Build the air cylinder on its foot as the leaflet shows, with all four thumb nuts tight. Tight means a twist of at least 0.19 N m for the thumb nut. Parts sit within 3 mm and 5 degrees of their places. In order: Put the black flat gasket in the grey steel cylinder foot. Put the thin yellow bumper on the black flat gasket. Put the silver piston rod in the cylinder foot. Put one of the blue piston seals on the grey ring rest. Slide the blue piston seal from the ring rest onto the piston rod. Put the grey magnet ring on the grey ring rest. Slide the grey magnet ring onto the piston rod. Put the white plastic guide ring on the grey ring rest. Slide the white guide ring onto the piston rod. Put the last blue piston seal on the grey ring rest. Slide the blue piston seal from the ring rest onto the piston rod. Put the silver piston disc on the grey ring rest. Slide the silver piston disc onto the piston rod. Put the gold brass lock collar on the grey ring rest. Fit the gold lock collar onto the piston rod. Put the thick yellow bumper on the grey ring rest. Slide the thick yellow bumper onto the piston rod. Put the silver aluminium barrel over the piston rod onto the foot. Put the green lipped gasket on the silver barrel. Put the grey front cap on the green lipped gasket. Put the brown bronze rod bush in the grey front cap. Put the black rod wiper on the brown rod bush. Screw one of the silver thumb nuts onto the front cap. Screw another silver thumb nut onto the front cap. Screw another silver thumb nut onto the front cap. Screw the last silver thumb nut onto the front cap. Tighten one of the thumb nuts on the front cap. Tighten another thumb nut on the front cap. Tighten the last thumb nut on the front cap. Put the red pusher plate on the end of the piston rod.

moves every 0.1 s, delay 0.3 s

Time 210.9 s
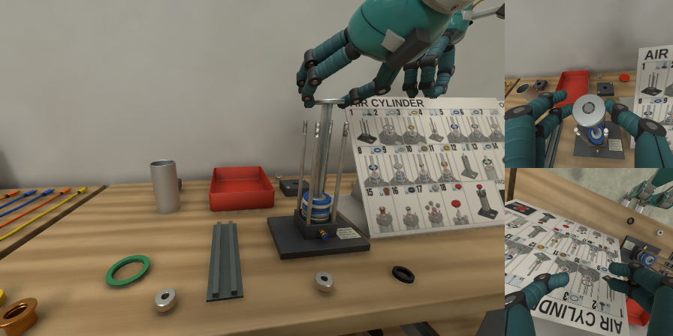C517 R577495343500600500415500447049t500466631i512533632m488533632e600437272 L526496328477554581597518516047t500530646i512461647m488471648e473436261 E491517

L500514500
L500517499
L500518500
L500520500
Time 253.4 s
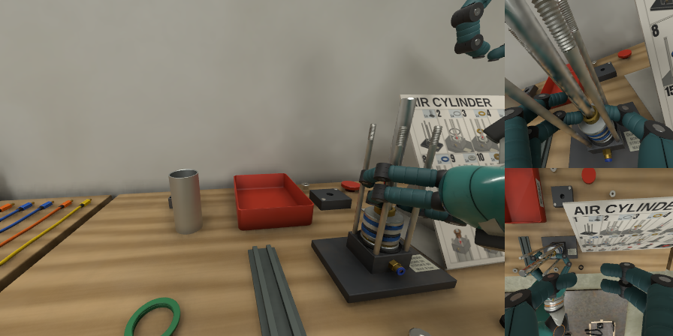C517 R577484321500600500599500515029t500476629i512522630m488522630e615439259 L544531311478541588591540503029t500521629i512464638m488486631e496464254 E491517

Lt500498500
Lt500498500
Lt500498500
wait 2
Lt500499500
hold
Lt500503500i500499500
Lt500502499i500501500m500502499
Lt500501499
L498500506i500500501
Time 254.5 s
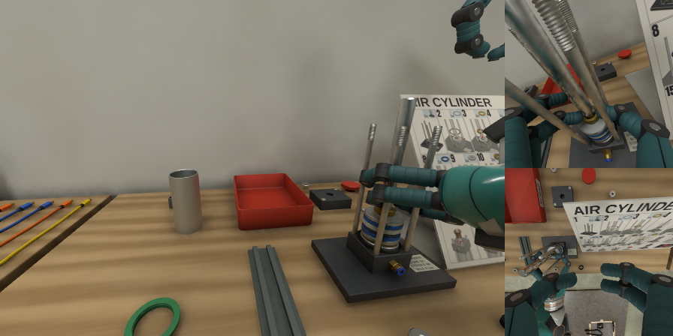C517 R577483321500600500599500515029t500476629i512522630m488522630e615439259 L544531311478541588591540503025t500517630i512464638m488486631e496464254 E491517

hold
hold
hold
hold
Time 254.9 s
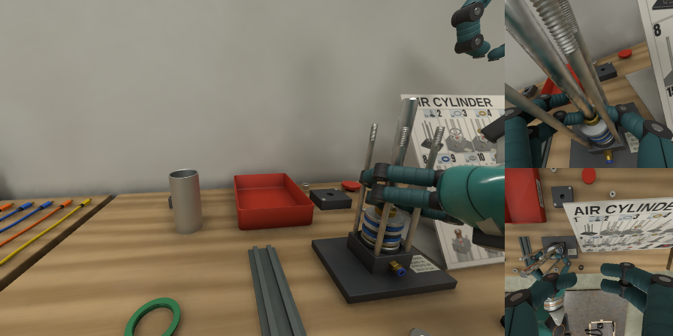C517 R577484321500600500599500515029t500476629i512522630m488522630e615439259 L544531311479542588592540503025t500519629i512467636m488487630e495464254 E491517

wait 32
L499501505
L499502505
L499503504m500501500
hold
L499503504
L499503504t500499500
L499504504i500498501
